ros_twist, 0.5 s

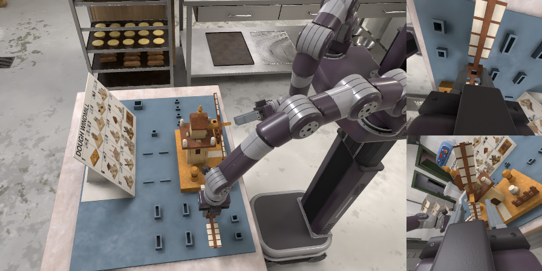R 432 -5 1118, 96 10 -25, -10 -73 -67, 50. L 572 280 985, 2 -11 -99, 100 -1 3, 32. Base. Camera 704 760 1914, -12 -66 -74, -99 13 5

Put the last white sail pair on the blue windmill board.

right_twist: {linear: {x: 0.002, y: 0.008, z: 0.006}, angular: {x: 0.03, y: -0.05, z: 0.00}}
right_gripper: {position: 0.050}
left_twist: {linear: {x: -0.002, y: -0.001, z: -0.022}, angular: {x: -0.04, y: 0.05, z: 0.02}}
left_gripper: {position: 0.023}
cmd_vel: {linear: {x: 0.000, y: 0.000}, angular: {z: 0.000}}
